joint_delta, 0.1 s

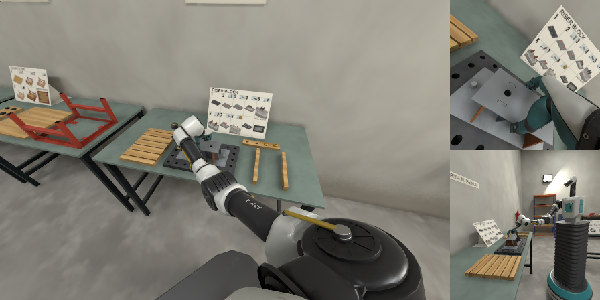R joints 52 -2 47 -28 -73 48, 679 -281 78, -1 0 -100, 72 -70 -1, 83, tips 17 -3 124, 23 96 125, 6 94 126, -9 40 58, -21 39 52. Torso joints 373. Base. Head -32 42. Camera 75 -47 636, 61 -39 -68, -53 -85 1

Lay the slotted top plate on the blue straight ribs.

R498500499498503502493t500502500i500499501m500499500r500500500l500500500 B500500500
